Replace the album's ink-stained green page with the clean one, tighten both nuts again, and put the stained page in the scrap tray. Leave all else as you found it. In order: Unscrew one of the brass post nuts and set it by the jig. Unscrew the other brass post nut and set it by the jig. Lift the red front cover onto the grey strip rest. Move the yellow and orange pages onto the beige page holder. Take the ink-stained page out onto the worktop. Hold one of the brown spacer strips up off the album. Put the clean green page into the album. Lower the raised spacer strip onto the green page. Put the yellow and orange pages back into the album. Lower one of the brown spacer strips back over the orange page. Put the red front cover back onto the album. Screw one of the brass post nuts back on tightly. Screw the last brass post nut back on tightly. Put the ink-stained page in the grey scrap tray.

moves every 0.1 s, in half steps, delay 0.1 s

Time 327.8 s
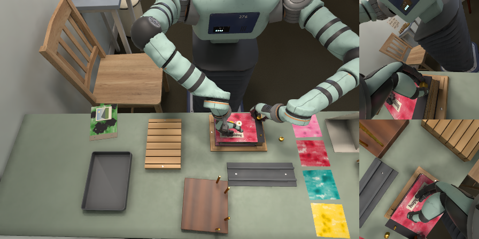C563 R541697334580557480445582514036t513515605i520563605m505564605e469615379 L566702351501600500581499442014t514475605i520448605m506448605e641649378

L501498503500392500500t500506499i500494500m500494500
L499498502499396502500m500494500e532450530
L498498504499400502500t499504500i500495500
L498498504499406502500
Rm500506500 L498498504500408500500m499500500
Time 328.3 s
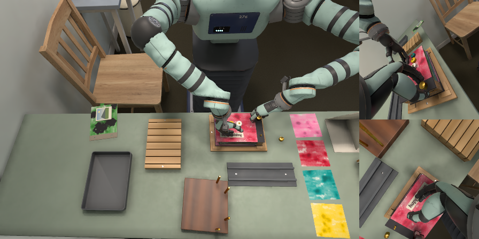C563 R541697334580557480445582514036t513515605i520563605m505564606e469615379 L567702351501600500593499537026t513480604i520442605m506441605e652639387

L499498502500402500500m500501500
L497498501497394501500t500496500i500501500m500502500
L498496499497388501500t500493499i500504500m500505500
L498496499498388499500
L497498501499390497500t500495500i500504500m500505500e396462449
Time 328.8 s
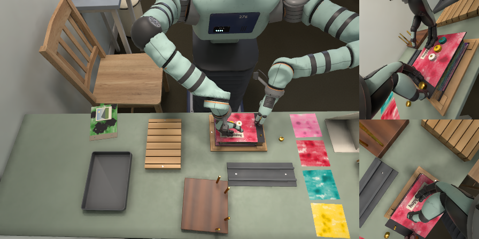C563 R541697334580557480445582514036t513515605i520563605m505563605e469615379 L566702351499600501523499597023t512477605i520441605m505442605e644637381

L499498502498400495500i500504500m500505500
Rm501506501 L499496502497474496500t500502500i500504500m500504500
L499496502499558497500i500504500m500505500
L504498502501598498500i500505500m500500499
L504498502500608500500i500504500m500499499
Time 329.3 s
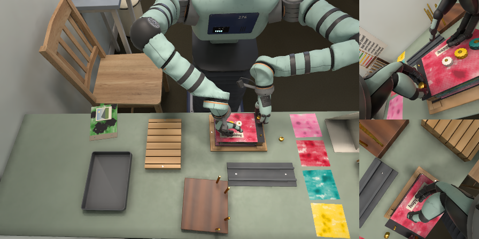C563 R540698334580557480445582514036t513515605i520563605m505563605e469616379 L566702351500600501483499599015t512475604i520448605m505448606e633634376

Rm500507502 L499498502499610502500t501499500i499500500m500502499
L499500502500610500500t501494499i499502499m500505499
L501498503500606500500t501490497i499504498m500507498
L500498500501600503500t501489497m500507498
L499498497501596503500i499505498e503518499
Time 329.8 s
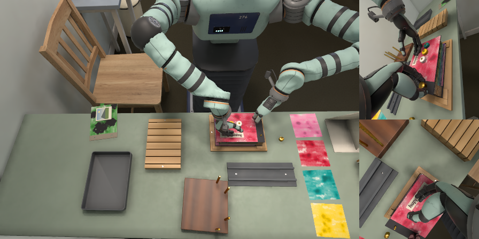C563 R541697334580557480445582514036t513515605i520563605m506563606e469615379 L566702351502600500576498565012t513474604i520449605m505449605e652639387

L499498497501596503500
Rm500507500 L498496499502600501500
L497496501502606501500t499491498
L497496501504610502500
L497496501504610502500
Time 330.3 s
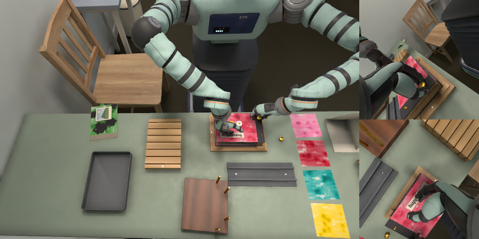C563 R541697334580557480445582514036t513515605i520563605m505563605e469616379 L567702351501600499597499477011t515473604i520449605m506450605e648647383

L496496503502590501500t499495498i500503499m500503498
L496496503500548500500t500500499i500501500m500501500
L497496501501516498500t500501500i500499500m500499500
L499496502t500501500i500498500m500498500
L499498502500500500500t500502500i500498500m500497500
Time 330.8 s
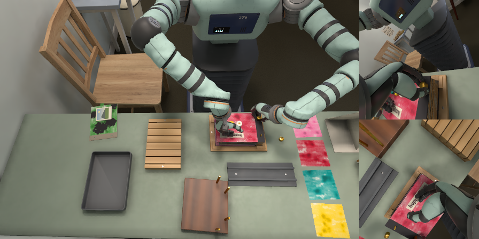C563 R541697334580557480445582514036t513515605i520563605m505563605e469615379 L566702351500600500565500424013t515475604i520449605m506450606e636651376

Lt500502500i500497500m500497500
Lt499505500i500495500m500493500
Lt499503500
Lt499503500i500497500
Lt499501500i500498500
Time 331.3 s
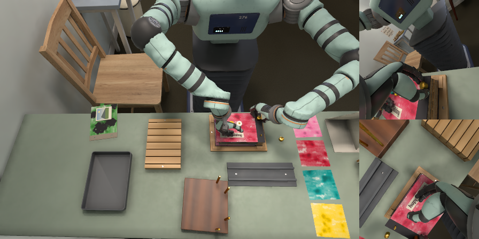C563 R541697334580557480445582514036t513515605i520563605m505563605e469616379 L566702351500600500565500424024t514479604i520443605m506442605e636651376

L499496502500472500500
L499496502500426500500
L501498503500398500500e567482541
L503498504500392500500
L502498501498392499500
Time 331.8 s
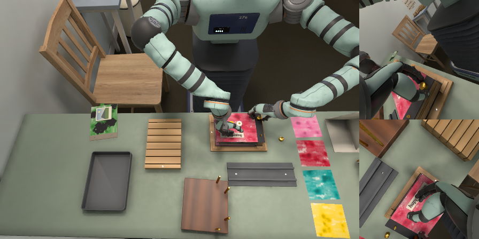C563 R541697334580557480445582514036t513515605i520563605m505563605e469615379 L566702351501600500596499471026t513480604i520441605m506441605e645649381

L500498500498394499500
L499498502499398502500
L498498504499402502500m499500500
L498498504499402502500
Rm500507502 L499496502499396502500
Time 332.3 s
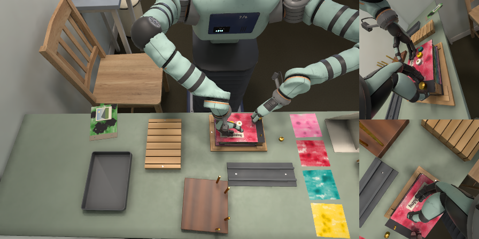C563 R541697334580557480445582514036t513515605i520563605m505564605e469616379 L567702351501600501578498563026t513480604i520442605m505441605e652638388

L500496500497392501500t499497500i500503500m500504500
Rm500503501 L497496501498390499500t499496500i500504500
Rm500503500 L497496501499390497500m500504500
Rm500503500 L497496501497390496500t500496500i500504500m500505500e391456450
Rm500503500 L499496502497416496500t500497500i500504500
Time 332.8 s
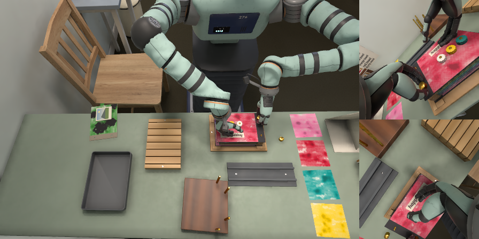C563 R541698334580557480445582514036t513515605i520563605m505564606e469616379 L566702351499600502486498599018t512476604i520445605m505446605e638637378

Rm500503500 L499496502497498496500t500497500i500504500m500504500
L501498503498574499500t500496500i500504500m500499500
L504498502500604500500t500501500i500504500
L504498502500610500500i500504500
L502498501499610502500t500497499i499501499m500503499
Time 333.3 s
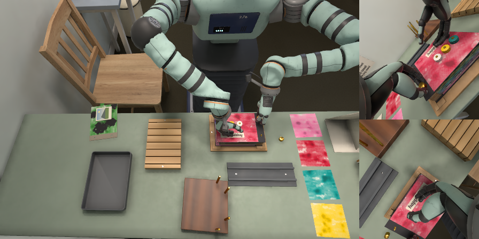C563 R541698334580557480445582514036t513515605i520563605m505563605e469615379 L566702351501600501520498598013t513474604i520451605m505447605e641638379

L500498500499608502500t501491498i499502499m500506499
L500498500499604502500t501487497i499503499m500507498
L501496498501598503500i499503499
Rm500503501 L499496497501596503500i499504499m500505498e498526495
L496496498501598503500t499492497
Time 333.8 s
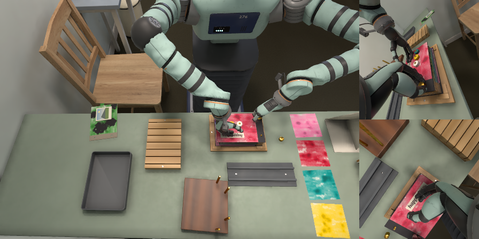C563 R541698334580557480445582514036t513515605i520563605m505564605e469616379 L567702351502600500592498538004t515468603i519453605m505450605e653639388

L496496498501602503500m500505498
Rm500502501 L496494498501606503500
L496494498502610501500
Rm500501500 L494496499502610501500t498493498
L493494501500578500500t498497499i500500499m500501499
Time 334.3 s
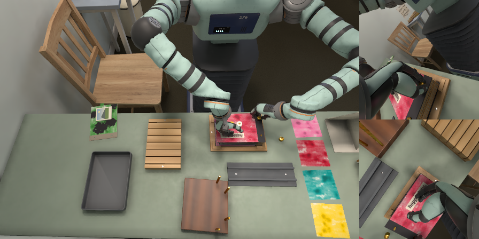C563 R541698334580557480445582514036t513515605i520563605m505563606e469616379 L567702351500600500582500443003t516468603i519453605m505451605e644650380

Rm500501500 L495494502500534500500t499502500i500498500m500498500
L496494503500476500500t498503500i500497500m500497500
L498496504500424500500t499504500i500497500m500497500e551490528
Rm500503500 L501496503500398500500t499504500i500497500m500496500
L502496501500392500500t499505500i500495500m500495500
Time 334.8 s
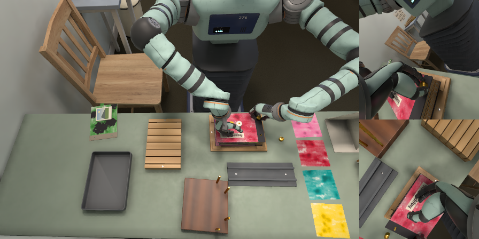C563 R541698334580557480445582514035t513515605i520563605m505562605e469616379 L566702351501600500589499454012t515473604i520448605m505448605e642650379

Rm500504501 L502498501500392500500t499507500i500493500m500494500
Rm500504501 L501498503500394500500i500494500
L498498504500398500500t499503500
Rm500504501 L497498505499402502500t499501501
Rm500505501 L498498504497402501500
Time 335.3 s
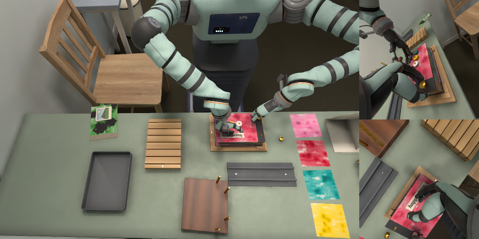C563 R541698334580557480445582514036t513515605i520563605m505562605e469616379 L567702351501600501587498549025t514480604i520441605m505442605e653640388

L497498501498396499500
L498496499498390499500t499496500i500503500m500504500
L498496499498388499500t500494500
Rm500506501 L497498501498390499500t500494500i500504501
L497498501497390496500t500495500i500504500m500504500e391456450
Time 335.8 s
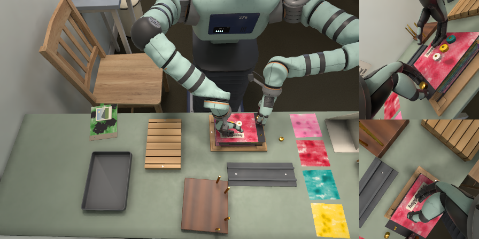C563 R541698334580557480445582514036t513515605i520563605m505562605e469616379 L567702351499600502505498600019t513476605i520443605m505445605e643639380

L499496502497424496500t500495500i500505500m500504500
L500496500497508496500t500500499i500505500m500504501
Rm501506500 L502498501499578497500i500505500m500504500
Rm501507500 L504498502501604498500t501501500i500505500m500499500
L502498501500610500500t500499500i500501500m500501500
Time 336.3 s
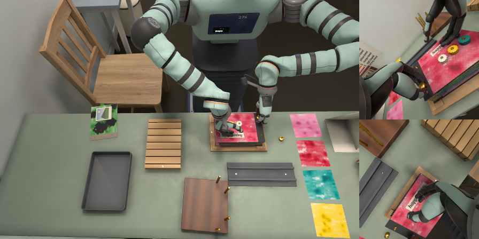C563 R541698334580557480445582514036t513515605i520563605m505562605e469616379 L566702351500600501501499600013t513475604i520449606m505449606e636637377

L499498502499612502500t500494499i499503499m500503499
L499500502500610500500t501490497i499505498m500506498
Rm500507501 L500500500500604500500t501488496i499507497m500506497
L501498498501602503500
L501498498501602503500t498490497e496532494
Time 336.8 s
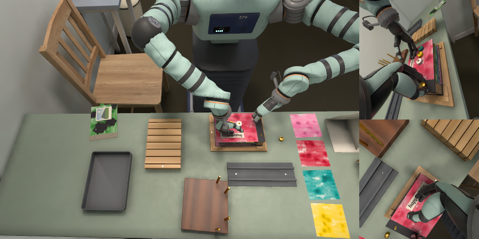C563 R541698334580557480445582514036t513515605i520563605m506563605e469616379 L567702351502600501586498551010t515472604i521450605m505451605e653641388

Rm500507502 L498496499501602503500i498506498
L496496503501606503500t496491497m500503499
L496496503502610501500
L497496505500610500500
Rm501508501 L497496505500602500500t498494498i500506498m501500500
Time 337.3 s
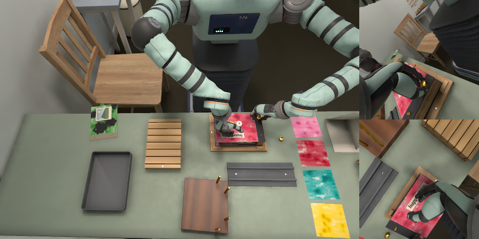C563 R541698334580557480445582514036t513515605i520563605m505563606e469615379 L566702350500600500590500456009t514472604i520447606m504454604e646650382

L499496506500566500500t500498499i500503499m500499500
L500496504499526497500t502501500i500499500m500498500
L502496505499506497500t501501500m500497501
Rm501509501 L503498504t501501500i500498500m500496501
Lt500502500i500497500m500496500
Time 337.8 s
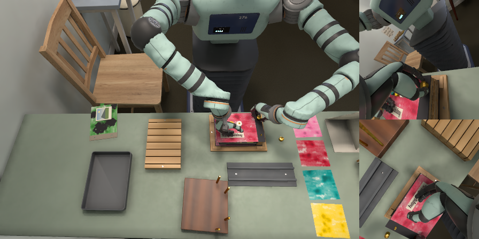C563 R541698334580557480445582514036t513515605i520563605m506563606e469615379 L566702351499600500565501424012t514474604i520446606m504453604e636652376

L501498503t500505500i500495500m500491500
Rm500508500 Lt499506501m501489501
Lt499504501m501491501
L500498500500492500500m501496501
L499498502500454500500t499500500
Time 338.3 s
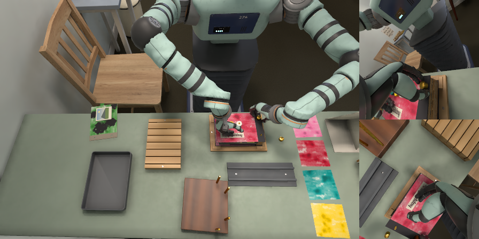C563 R541697334580557480445582514036t513515605i520563605m506563605e469616379 L566702351500600500566500425026t514480605i520441606m505441605e636652376

L501498503499414497500i500501499m500501500e559490535
L503498504500394500500
L501498503499390502500
Rm500508501 L501498503500392500500
L501498503500394500500
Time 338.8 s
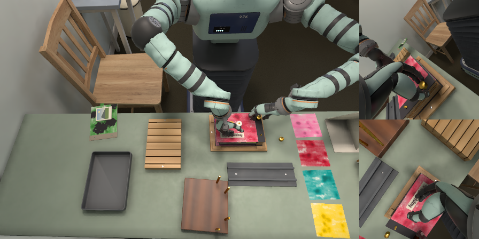C563 R541697334580557480445582514036t513515605i520563605m506564605e469615379 L567702351501600500600499500025t513479605i520442605m505441605e650648385

L498498504499400502500
L497498505499404502500i500499501
L498498504498400499500
Rm500507502 L497496501498394499500t500499500
L497496501497390501500t500494500i500505500m500504500e442492455
